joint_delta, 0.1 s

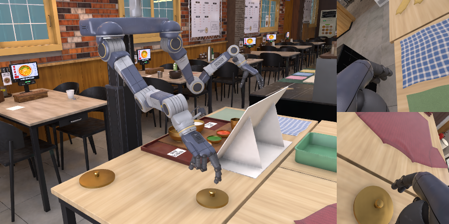R joints 4 52 29 47 -10 -59 -21, 687 -352 88, 0 0 -100, 99 -13 0, 96, tips 15 -11 123, 23 101 125, 6 104 125, -10 40 67, -21 39 61. L joints 67 35 -15 93 27 -92 -22, 408 550 183, 0 0 -100, -94 -35 0, 96, tips 15 12 123, 21 -106 124, 4 -106 125, -13 -107 122, -28 -104 102. Torso joints 634. Base. Camera 1167 -1057 547, -64 72 -28, 75 66 -4

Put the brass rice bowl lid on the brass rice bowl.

R505513497468495519506480t501513501i500488500m500488500r500500499l500500498 B500500500
